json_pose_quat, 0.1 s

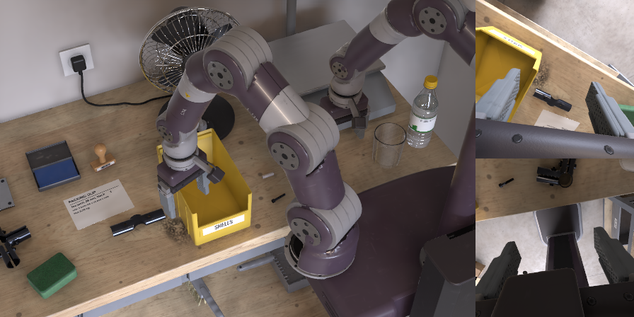R 368 -31 229, 1 1 -100, 0 -100 -1, 94. L 353 343 224, -1 -1 -100, -32 95 -1, 82. Camera -643 653 1469, 62 -27 -73, -41 -91 -2
{"right": {"position": [0.368, -0.031, 0.229], "rotation": [0.005, -1.000, 0.000, -0.003], "gripper": 0.094}, "left": {"position": [0.353, 0.343, 0.224], "rotation": [0.004, 0.164, -0.986, 0.005], "gripper": 0.082}}

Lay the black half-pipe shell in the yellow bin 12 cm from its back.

{"right": {"position": [0.341, -0.077, 0.247], "rotation": [0.001, -1.000, 0.000, 0.000]}, "left": {"position": [0.373, 0.349, 0.206], "rotation": [0.004, 0.241, -0.971, 0.006], "gripper": 0.079}}
